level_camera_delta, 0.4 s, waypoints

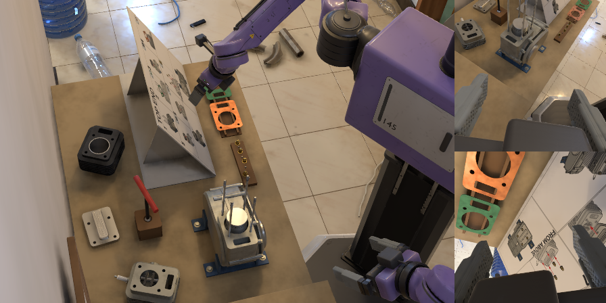R 10 1445 1280, -27 93 26, -62 4 -78, 94. L 313 1237 664, -53 59 61, 75 0 66, 94. Base. Camera 1592, 4 80 60, 100 -5 0

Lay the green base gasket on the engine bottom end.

R524528565524546519500 L500500500500500500500 B500500500
